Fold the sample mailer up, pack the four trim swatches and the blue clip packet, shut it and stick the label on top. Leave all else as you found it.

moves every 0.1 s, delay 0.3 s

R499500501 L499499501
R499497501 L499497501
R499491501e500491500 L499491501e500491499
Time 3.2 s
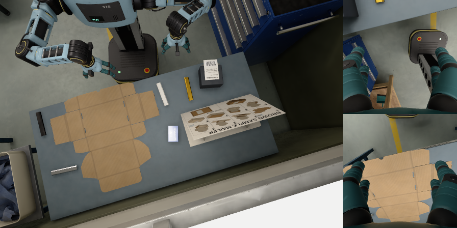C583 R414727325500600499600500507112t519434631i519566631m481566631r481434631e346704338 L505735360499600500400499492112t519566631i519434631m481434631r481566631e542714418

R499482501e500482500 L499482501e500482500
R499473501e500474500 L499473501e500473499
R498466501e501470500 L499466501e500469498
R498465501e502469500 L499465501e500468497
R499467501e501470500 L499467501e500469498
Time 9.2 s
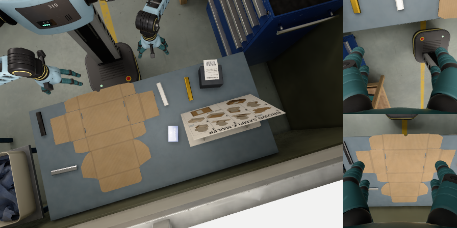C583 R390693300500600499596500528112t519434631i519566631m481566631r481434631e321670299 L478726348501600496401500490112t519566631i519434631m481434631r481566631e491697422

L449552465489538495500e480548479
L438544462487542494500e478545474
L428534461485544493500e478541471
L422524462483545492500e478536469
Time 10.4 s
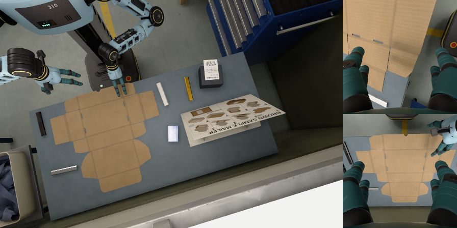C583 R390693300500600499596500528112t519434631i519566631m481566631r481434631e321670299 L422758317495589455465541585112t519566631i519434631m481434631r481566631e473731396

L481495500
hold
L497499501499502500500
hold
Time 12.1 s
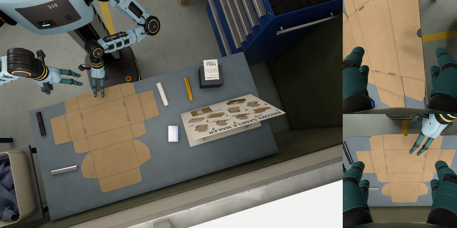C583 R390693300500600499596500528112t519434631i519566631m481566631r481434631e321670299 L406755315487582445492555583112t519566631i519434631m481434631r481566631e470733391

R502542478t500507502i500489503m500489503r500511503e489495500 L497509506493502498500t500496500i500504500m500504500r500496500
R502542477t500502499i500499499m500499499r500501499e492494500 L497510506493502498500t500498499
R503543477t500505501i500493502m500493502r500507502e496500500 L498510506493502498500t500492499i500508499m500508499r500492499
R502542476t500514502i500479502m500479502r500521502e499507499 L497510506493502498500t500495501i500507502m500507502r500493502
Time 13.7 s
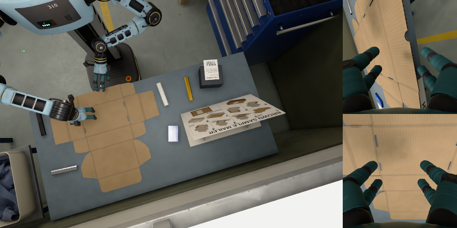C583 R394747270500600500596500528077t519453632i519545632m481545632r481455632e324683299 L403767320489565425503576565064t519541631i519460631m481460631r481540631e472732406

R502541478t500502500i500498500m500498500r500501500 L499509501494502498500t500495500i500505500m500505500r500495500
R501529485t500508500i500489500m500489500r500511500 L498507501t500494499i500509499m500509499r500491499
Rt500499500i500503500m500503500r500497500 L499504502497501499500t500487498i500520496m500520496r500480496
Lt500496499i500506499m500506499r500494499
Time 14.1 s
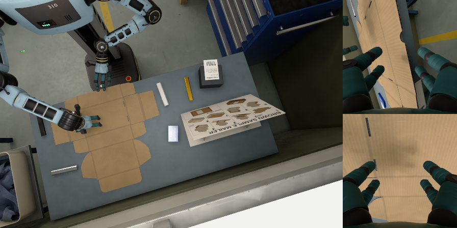C583 R395761262500600501596500529072t519455631i519543631m481543631r481457631e331691301 L403770320488560421506580559054t519535631i519465631m481465631r481535631e472732408

R500501501 Lt500502501i500496501m500496501r500504501
L499499500500500500500
Lr500508501
Lt500502500
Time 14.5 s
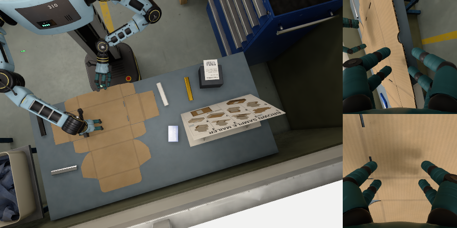C583 R395765260500600500596500529074t519454631i519544631m481544631r481455631e333693302 L403771320488558419508582557037t519529630i519475630m481475630r481525630e472731409

Li500498500m500498500
L499500501
hold
R498498501
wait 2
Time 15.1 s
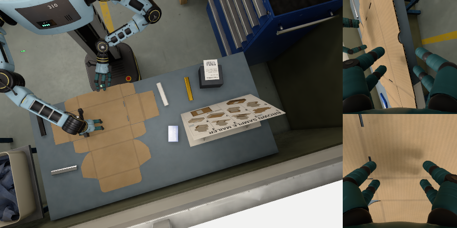C583 R395765260501600500596500529076t519454631i519545631m481545631r481454631e333693302 L403771320488558419507582557050t519533631i519467631m481467631r481533631e472732409

hold
R500505502 L500499499
R500510502 L501499497
R500515502 L501500495
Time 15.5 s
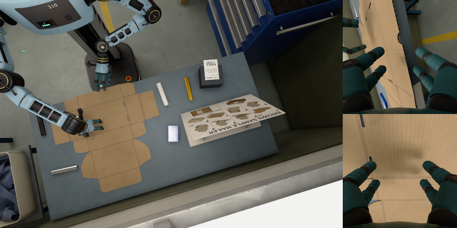C583 R395765260501600500596500529076t519454631i519545631m481545631r481454631e333693302 L403771320488558419507582557050t519533631i519467631m481467631r481533631e472732409

R499515501 L501500495
R499513501 L500500496
R499510501 L501500496
R499507501 L501500496
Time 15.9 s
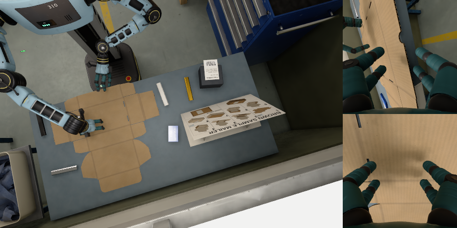C583 R395769260500600500596500529076t519454631i519545631m481545631r481454631e334695303 L404771319488558419507582557050t519533631i519467631m481467631r481533631e472732408

R499505501 L501499495
hold
hold
hold
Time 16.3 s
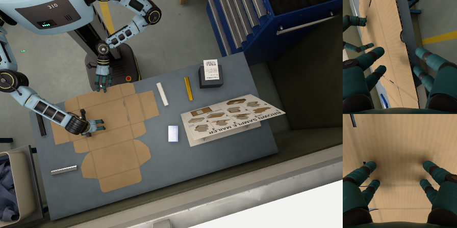C583 R395772260500600500596500529076t519454631i519545631m481545631r481454631e335696303 L404772317488558419507582557050t519533631i519467631m481467631r481533631e472732407

hold
L499496501
L499493501
L499490501
L499489501
L499488500
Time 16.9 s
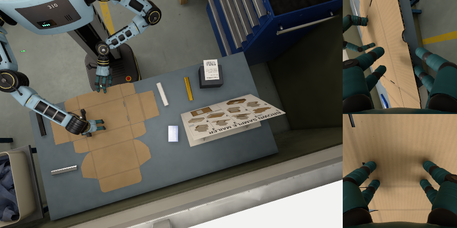C583 R395773260500600500596500529076t519454631i519545631m481545631r481454631e335696303 L404771316488558419507582557050t519533631i519467631m481467631r481533631e472732407

L500488499501500500500
L501491496505498501500e503499488
Ri500501500 L502493493509497503500r500498500
L502494491512496504500
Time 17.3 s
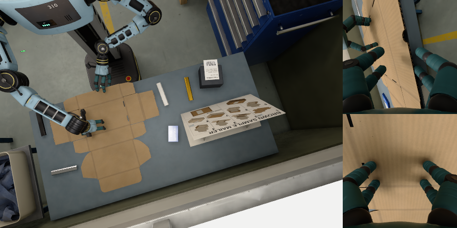C583 R395773260500600500596500529076t519454631i519545631m481545631r481454631e335696303 L404767316488558419507582557050t519533631i519467631m481467631r481534631e472731406

L502494490514496504500
L502494489515496504500r500496500
L502494488515496504500r500495500
L502493488514496504500r500494500
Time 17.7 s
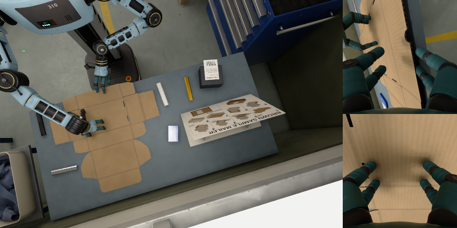C583 R395772260500600500596500529076t519454631i519546631m481545631r481454631e336696303 L405765314489565425503576565050t519533631i519467631m481467631r481536631e472732401

L503491487514496504500r500493500
L503489487514496504500
L502489487514496504500r500493499
L501492490510497503500r500492499
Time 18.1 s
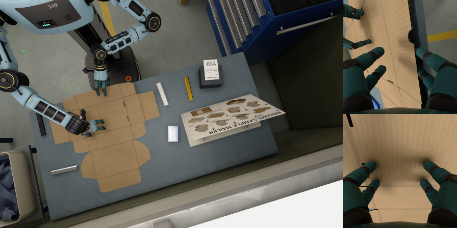C583 R395772260500600500596500529076t518454631i519546631m481545631r481454631e336696303 L406764311488576436496564577051t519534631i519467631m481467631r481536631e471733393

Li500502500m500502500r500495499
Lt500495500i500507499m500507499r500492499
Lt500491499i500512498m500512498r500487498
Lt500490499i500513498m500513498r500485498
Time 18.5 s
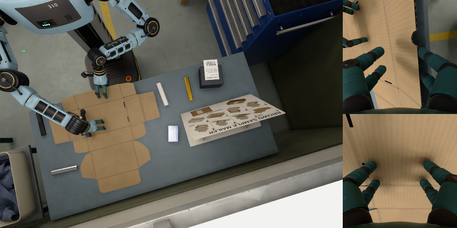C583 R395772260500600500596500529076t518454631i519547631m481545631r481454631e336696303 L407761308487584447490552585052t519535631i519467631m481467631r481535631e469733387

Li500508499m500508499r500488499
Ri500499500 Lt500497500i500501500m500501500r500494500
Lt500500501i500496501m500496501r500499500
Rt501499500 Lt500502500i500494501m500494501r500501500
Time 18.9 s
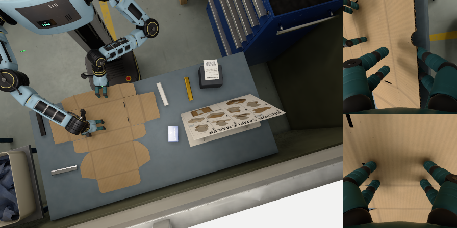C583 R395772260500600500596500529077t518454631i519547631m481545631r481454631e336696303 L407761308487584448489551585035t519529631i519478630m481478630r481529630e469733387

R498504502t501499499 Li500494501m500494501r500501500
R498505501 Lt500501500r500501501
R498506501 L502498498502501500500i500499500m500499500r500499500
R499507501 L507497494504501501500t500499501i500503500m500503500
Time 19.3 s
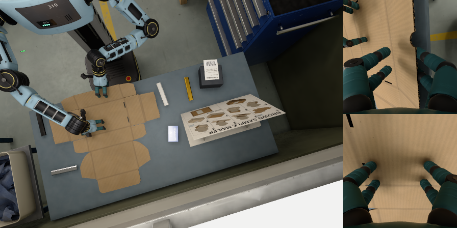C583 R395772260500600500596500529077t518454631i519547631m481545631r481454631e336696303 L407761307487584448489551585038t519530631i519475630m481475630r481531631e469733387

R499507502t500500501i500498501 L511495490508501502500t500501500i500501500m500501500r500500499
L510494487511499503500
Ri500497501 L507492486514497504500t500499500r500498500
Rt500499501 L504492485515496504500t500498499i500501500m500501500r500498500
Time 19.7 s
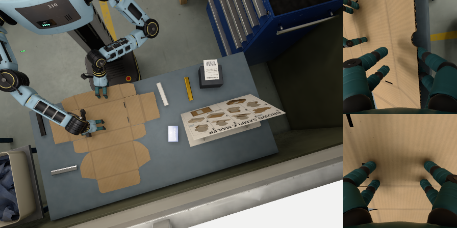C583 R395772260501600500596499529077t519454630i519547630m481545631r481454631e336696304 L408761307486586450490549587042t519532632i519474630m481474631r481534631e469732385

L503492485516495504500t500492498i500509498m500509498r500489499
Ri500496501 L504493484516495504500t500484496i500520494m500520494r500478496
L504494483517495505500t500476493i500530487m500530487r500467489
L504495483517495505500t500479494i500525489m500525489r500472490
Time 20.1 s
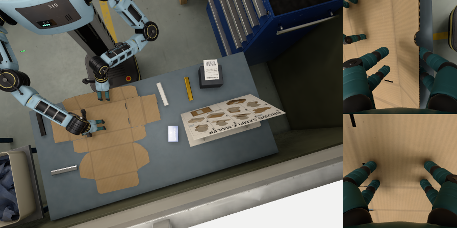C583 R396773260500600500596500528077t519454631i519547631m481545631r481454631e336696304 L410759302483591463485535593044t519535631i519475630m481475630r481535631e467731377

R497505501 L503496482517494505500t500487498i500513496m500513496r500482495
Rt500498500 L503497482516494504500t500497502i500500504m500499504r500495501
Ri500496501 L503498482513495503500t500499501i500499502m500499502r500498500
L503498483509497502500t500500498i500500498m500500498r500500499
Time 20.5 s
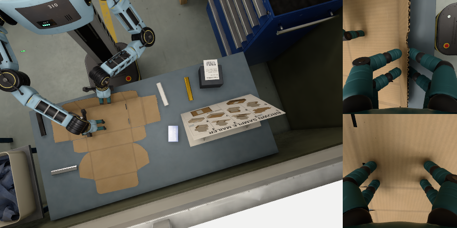C583 R396773260500600500596500528076t519455631i519547631m481545631r481454631e336696304 L412758298479596480479515597000t519515626i519500621m481500622r481514626e462729368

Ri500496500 L503498485
L503499485t500501498i500498498m500499498r500501498
L503500486t500498499i500500499m500501499r500498499
L503501486t500499499i500498500m500499500r500500499
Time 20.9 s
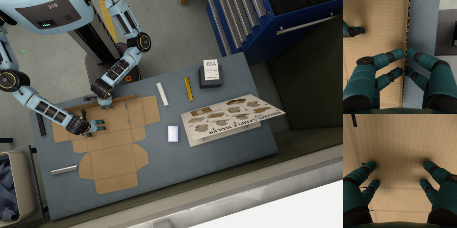C583 R396773260501600500596500528076t519454631i519546631m481545631r481454631e336697304 L413757292476597494474500597001t519517628i519499623m481498624r481516628e459727361

Ri500498500 L502502488t500497499r500498499
Ri500499500m500501500 L502503489i500499500
Rt500501500 L501503492t500496499
L501503493r500497499
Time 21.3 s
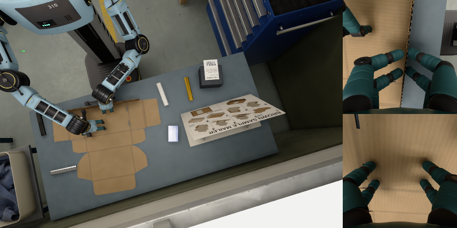C583 R395773260500600499596500529076t519453631i519544631m481546631r481454631e336697304 L414757288476597494474499596004t519519627i519499622m481498622r481517628e457725358

Ri500500501 Lt500496499
Lr500496498
Ri500501501 Lm500501499
Rt500501500i500501500 Lt500497498
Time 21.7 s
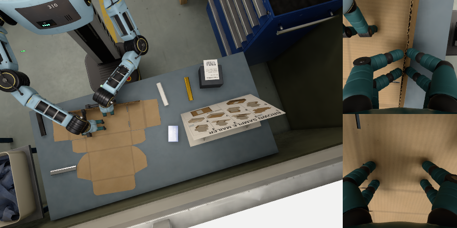C583 R395773260500600499596500529075t519453631i519544631m481546631r481454631e336697304 L415758285476597494474499596003t518517627i519498622m481497622r481517627e457724357

hold
Lr500496499
Ri500501500
Ri500502500 Lm500502499
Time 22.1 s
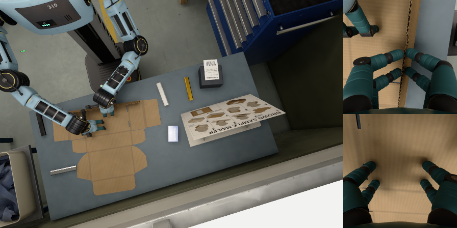C583 R395773260501600499596499529075t519454631i519545631m481546631r481454631e336697304 L415759285476597494473499596002t518516626i519498622m481497622r481516626e456724357

Rt500501500 Lt500505501i500491503m500492502r500503501
L499500503t500512504i500481507m500479506r500510503
Rr500499500 L499500506t500514505i500480508m500475508r500512504
L499501509t500524504i500475506m500473506r500522504
Ri500503500 L499501510t501516502i500485503m500487503r500516502
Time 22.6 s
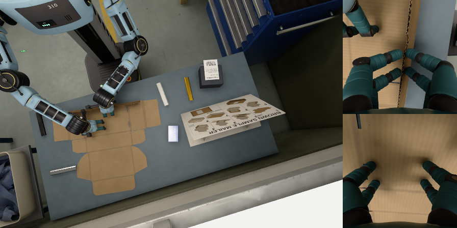C583 R395773260501600499596500529075t519454631i519545631m481546631r481454631e336697304 L415758285476597494473499596012t518520627i519492624m481491624r481519627e457724357

L498501511t501525499i500478502m500482502r500526500
L498502511t501519498m500487501r500521498
L498501508t500516498r500509500
Lt500507499i500494500m500494500r500497500
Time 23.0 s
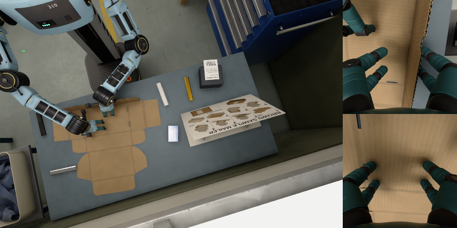C583 R395773260501600499596500529075t519454631i519545631m481546631r481454631e336697304 L415759288476597494473500596059t519545631i519469630m481468630r481540631e458725359

Rm500499500 Lt499491502i500508500m500508500r500486502
Ri500503500 Lt499475502i500530495m500530495r500470499
Lt499464500i500544487m500544487r500456493
Ri500503499 Lt500471497i500538486m500538486r500461491
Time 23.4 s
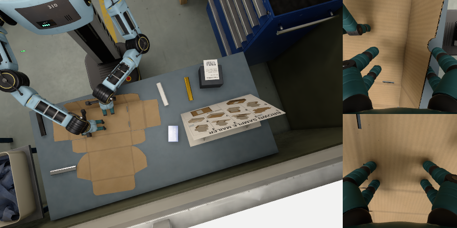C583 R395773260501600499596500529075t519454631i519545631m481546631r481454631e336697304 L414759290476597494473500596084t519558630i519458631m481458631r481549631e458726360

Lt500480495i500523491m500523491r500471490
Rr500499500 Lt500516501i500463508m500463508r500527502
Ri500499501 Lt500522503i500457511m500456510r500539503
Ri500498501 Lt500521502i500459508m500454507r500543501
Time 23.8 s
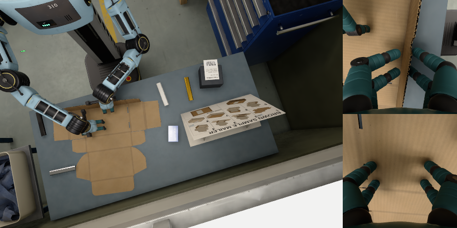C583 R395773260500600499596500529078t519455631i519548631m481546631r481454631e336697304 L414759290476597494473499596006t518522629i519500620m481498621r481514627e458726361

Lt500509500m500479501r500523499
Lt500504500i500492500m500494500r500502500
Rt500499501i500498500 Lt500502500r500492501
hold
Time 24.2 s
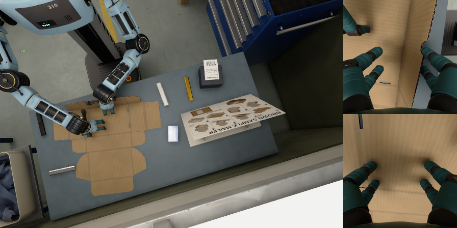C583 R395773260500600499596500529077t519455631i519548631m481546631r481454631e336697304 L414759289476597494473499596069t518544631i519459631m481455631r481552630e458726360

hold
Rt500499500m500501500 Lt500498500
Rr500501500
Lt500497500r500499500
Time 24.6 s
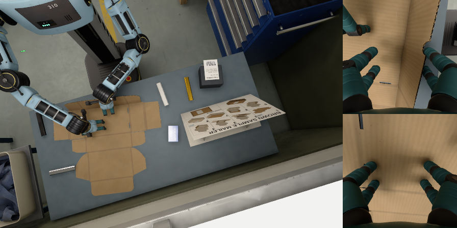C583 R395773260500600499596500529076t518455632i519546631m481546631r481453631e336697304 L414759290476597494473500596074t518547631i519456631m481455631r481546631e458726360

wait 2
Rt501498500 Lt501497500
L501499501500501500500
R499504502 L507499501501504497500
R499506502t500498499 L514499501501507495500
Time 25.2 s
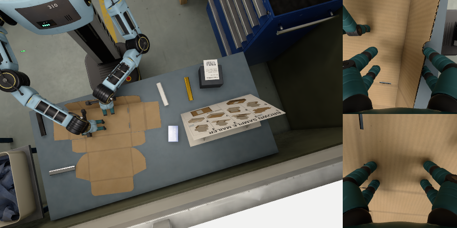C583 R395773260500600499596500529076t518455631i519546631m481546631r481454631e336697304 L414759290476597494473499596073t518545631i519456631m481455631r481544631e458726360

L519500502502510492500t499498500
L519500501502510493500t499498500
L514498496501507495500
Rt500501500 L508496491
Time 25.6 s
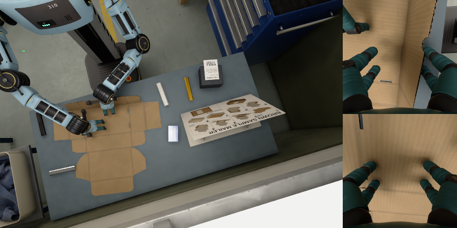C583 R395773260500600499596500529076t519454631i519546631m481546631r481454631e336697304 L417759290479598496478499598072t519544631i519456631m481455631r481544631e460725360

Rt500501501 L503495486
L501497484500501499500
Rt500501501 L501498483t500499500
Rt500502500 L502500483
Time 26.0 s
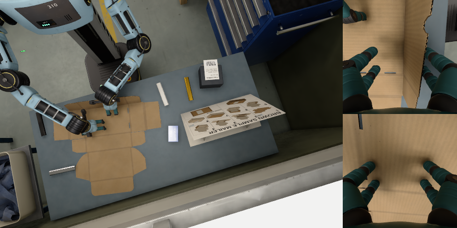C583 R395773260501600499596499529077t519453630i519546631m481546631r481454631e336697304 L422758289484599498486499599071t519543631i519456631m481455631r481544631e460722358

Rt500502500r500500501 L502501483
L502503483
L502504484
L502505485r500498500
